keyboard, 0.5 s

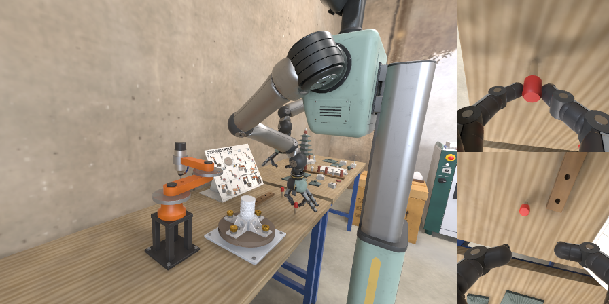R 315 315 1201, 0 100 0, -95 0 30, 39, tips 0 -29 129, 23 102 129, 0 28 131, -23 103 129. L 348 437 993, 13 96 23, -87 0 49, 15, tips 0 17 145, 23 -93 137, 0 -16 146, -23 -91 139. Base. Camera 496, 1 19 98, 100 -4 0

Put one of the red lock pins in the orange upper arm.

L> a5 r25 s2 x15 index 0 6 3 ring 0 1 1
